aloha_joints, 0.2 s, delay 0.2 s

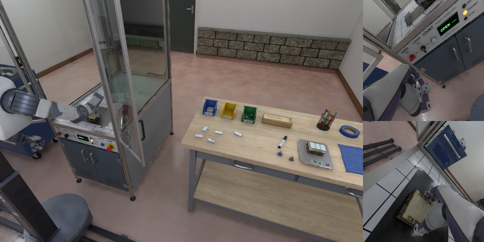R joints 46 1 -35 40 62 -64 -85, 632 -12 829, 15 0 -99, -3 100 0, 86, tips 14 -3 125, 21 98 126, 4 98 126, -13 99 122, -28 98 105. L joints -14 47 -61 114 -33 -60 91, 239 195 736, 0 0 -100, -100 -7 0, 13, tips 16 -25 108, 18 -61 109, 6 -45 63, -10 -43 56, -22 -41 51. Torso joints 820. Base. Camera -469 -1218 1860, 75 28 -60, 35 -94 0
[-0.241, 0.822, -1.068, 1.983, -0.571, -1.041, 1.584, 0.14, 0.016, -0.025, 0.108, 0.018, -0.061, 0.109, 0.006, -0.045, 0.063, -0.010, -0.043, 0.056, -0.022, -0.041, 0.051, 0.797, 0.024, -0.619, 0.703, 1.074, -1.113, -1.479, 0.90, 0.014, -0.003, 0.125, 0.021, 0.098, 0.126, 0.004, 0.098, 0.126, -0.013, 0.099, 0.122, -0.028, 0.098, 0.105, 0.820, 0.000, 0.000, 0.000]

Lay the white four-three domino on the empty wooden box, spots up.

[-0.028, 0.824, -1.026, 2.120, -0.267, -1.170, 1.353, 0.00, 0.015, -0.030, 0.105, 0.021, -0.046, 0.100, 0.006, -0.044, 0.063, -0.010, -0.043, 0.056, -0.021, -0.041, 0.051, 0.670, 0.189, -0.603, 1.110, 1.066, -1.240, -1.276, 1.00, 0.015, -0.011, 0.123, 0.021, 0.106, 0.124, 0.004, 0.107, 0.125, -0.013, 0.106, 0.122, -0.028, 0.105, 0.102, 0.821, 0.000, 0.000, 0.000]
